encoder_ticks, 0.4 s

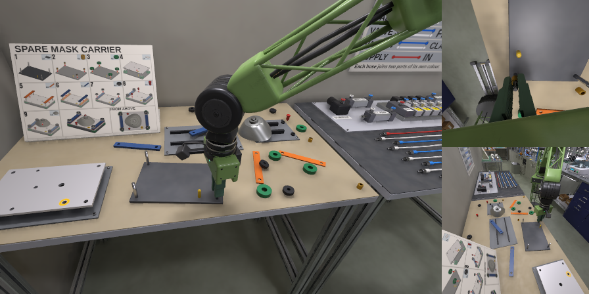R joints -13 55 75 0 50 -34, 1009 228 27, 0 0 -100, 73 -68 0, 12. Torso joints 641. Base. Camera 832 571 446, 37 -72 -58, -87 -49 6
1895,2676,2897,2050,2620,1662,12,641,0,0,2048

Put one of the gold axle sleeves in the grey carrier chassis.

1895,2687,2901,2050,2604,1662,0,641,0,0,2048
